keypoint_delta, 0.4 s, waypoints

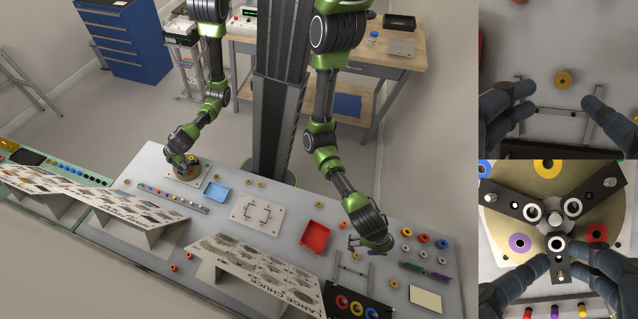R -312 880 584, 0 100 0, 91 0 -40, 15, tips 0 -16 145, 12 16 146, -12 17 146. L 405 877 211, 0 100 0, 94 0 -35, 42, tips 0 30 146, 12 -29 147, -12 -29 147. Base. Camera 1808, -4 81 58, 100 4 0

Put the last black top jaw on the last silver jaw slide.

R500505500513500493486500505t500509497i500491497m500493498 L500500500504500499496500502t500500500i500500500m500500500 B500500500
